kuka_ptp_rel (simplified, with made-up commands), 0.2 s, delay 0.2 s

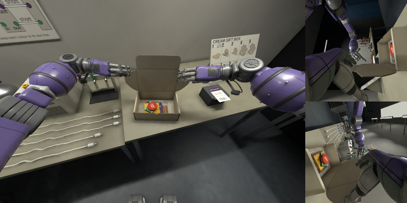R joints 79 59 -57 88 138 -52 -116, 564 -173 202, 57 47 -68, -28 88 38, 88, tips 15 -5 125, 21 98 126, 4 98 126, -13 99 122. L joints 84 36 -46 50 138 -86 -148, 612 153 218, 53 -75 -40, 69 65 -31, 87, tips 15 4 125, 21 -98 125, 4 -98 125, -12 -99 122. Torso joints 441. Base. Head 0 50. Camera 160 -1 520, 64 0 -77, 0 -100 0

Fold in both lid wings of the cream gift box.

R: PTP_REL {A1 1.60, A2 -4.68, A3 2.44, A4 -10.91, A5 1.36, A6 -10.45, A7 -9.92}
R: GRIP(87.6)
L: GRIP(87.6)
